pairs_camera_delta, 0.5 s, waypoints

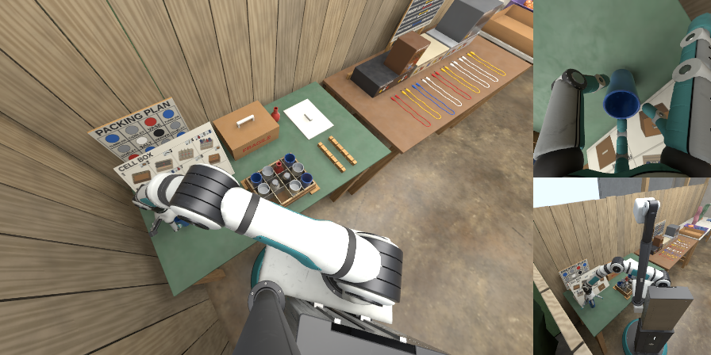R -389 170 886, 0 43 90, -34 -85 40, 70, tips 0 -43 147, 111 -36 131, 25 35 147, -25 35 146, -113 -36 129. Base. Camera 965, 0 -43 -90

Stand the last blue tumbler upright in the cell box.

position x=+0 y=+0 z=+0 rotation rx=+0.1 ry=-0.4 rz=-0.5 grip=-11 thumb thumb_x=+0 thumb_y=+7 thumb_z=+0 index index_x=+3 index_y=-1 index_z=-3 middle middle_x=-4 middle_y=-5 middle_z=+0 ring ring_x=+3 ring_y=-3 ring_z=+0 little little_x=+0 little_y=+0 little_z=+0
